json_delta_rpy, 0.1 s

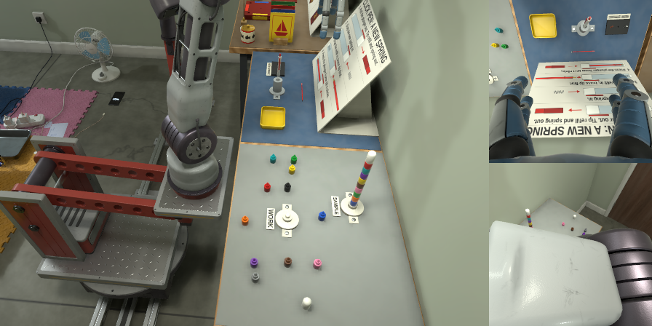R 692 286 294, 0 0 -100, 0 100 0, 126, tips 18 -74 147, 18 74 147, -18 74 147, -18 -74 147. Camera 545 -725 771, -6 67 -74, 100 9 0

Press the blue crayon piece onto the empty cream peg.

{"arm": {"position": {"x": -0.2, "y": 0.1, "z": 0.0}}}
